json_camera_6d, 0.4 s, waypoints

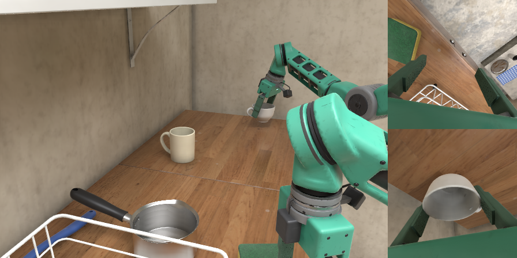R 264 -67 1369, -24 82 52, -63 27 -72, 86. L 160 230 513, 0 94 35, 21 34 -91, 104. Base. Camera 483, 0 -94 -35
{"right": {"position": [0.264, -0.067, 1.369], "rotation": [0.735, 0.503, -0.455, -0.634, 0.270, -0.725], "gripper": 0.086}, "left": {"position": [0.160, 0.230, 0.513], "rotation": [0.977, -0.078, 0.200, 0.214, 0.344, -0.914], "gripper": 0.104}, "base": [0.000, 0.000, 0.000]}

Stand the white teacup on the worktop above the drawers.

{"right": {"position": [0.270, -0.047, 1.379], "rotation": [0.735, 0.504, -0.454, -0.633, 0.272, -0.724], "gripper": 0.080}, "left": {"position": [0.160, 0.230, 0.513], "rotation": [0.977, -0.077, 0.200, 0.214, 0.343, -0.915], "gripper": 0.104}, "base": [0.000, 0.000, 0.000]}
